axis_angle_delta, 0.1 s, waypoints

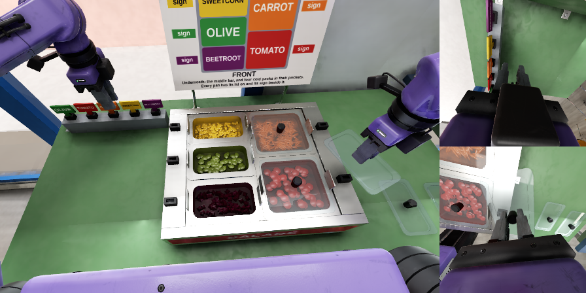R 323 -347 968, -1 -1 -100, 37 -93 1, 21. L 527 258 972, 1 0 -100, -100 0 -1, 21. Base. Head -4 58. Camera 119 -5 1364, 53 -4 -85, -7 -100 0

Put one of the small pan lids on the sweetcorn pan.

right position: 6.8 11.5 0.0; rotation: 0.02 -0.01 1.00 27.1; gripper: 0.0
left position: 0.0 0.0 0.0; rotation: 0.23 -0.01 0.97 0.3
base: 0.1 0.0 0.0
head: -0.1 -1.0
